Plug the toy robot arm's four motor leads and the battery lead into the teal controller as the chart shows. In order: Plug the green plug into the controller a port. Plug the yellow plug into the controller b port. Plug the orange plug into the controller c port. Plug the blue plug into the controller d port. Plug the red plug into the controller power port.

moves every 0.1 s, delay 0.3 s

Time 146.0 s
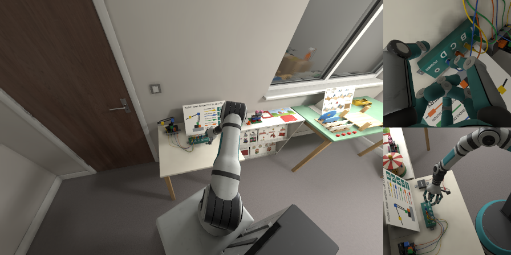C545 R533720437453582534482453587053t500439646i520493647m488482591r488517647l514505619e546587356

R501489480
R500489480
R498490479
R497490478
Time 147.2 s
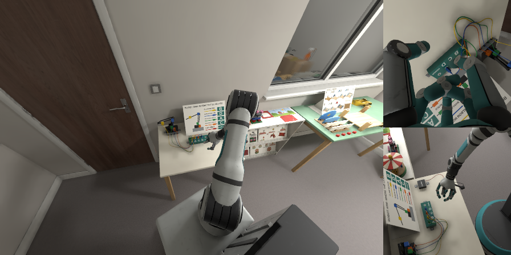C545 R533708415454582535482453587053t500439646i520493647m488482591r488517647l514505619e547568345

B499498500
B498491500
B495481500
R502499500 B493472500
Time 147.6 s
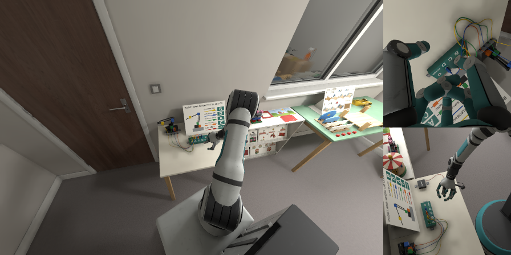C545 R533708415454582534482453587053t500439646i520493647m488482591r488517647l514505619e547568345

B491464500
B489457500
B487451500
B486448499
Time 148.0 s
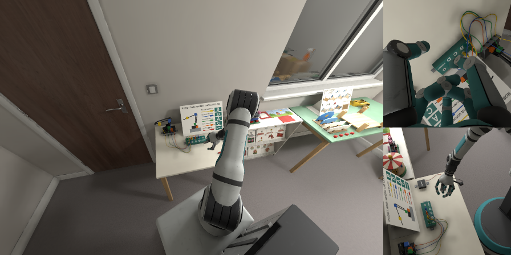C545 R536707418454582534482453587053t500439646i520493647m488482591r488517647l514505619e548567348

B486447499
B487448500
B487450500
B488454500
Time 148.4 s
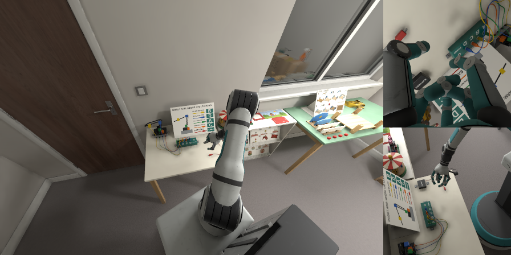C545 R537709420453582534482453587053t500439646i520493647m488482591r488517647l514505619e548569350

B490460500
B492467500
B494475499
B496485499
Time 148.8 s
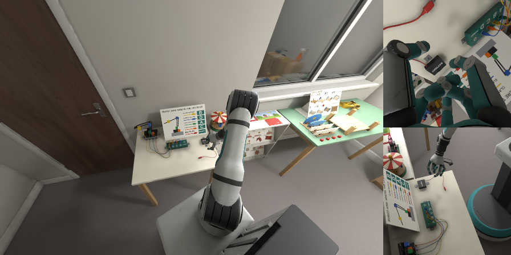C546 R532707415453582534482453587053t500439646i520493647m488482591r488517647l514505619e544568345

hold
hold
hold
hold
